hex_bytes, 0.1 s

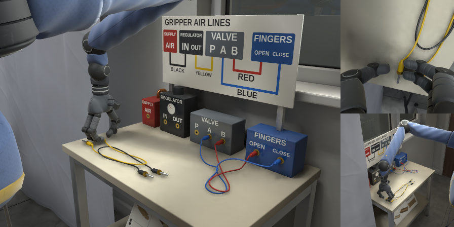R -257 440 1111, 0 100 0, -56 0 -83, 29, tips 0 -28 159, 15 24 160, -15 24 160. Camera 447, 0 29 96, 100 1 0

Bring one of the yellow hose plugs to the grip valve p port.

80380380B800800800D518008127FC8007F17F88007F27F9
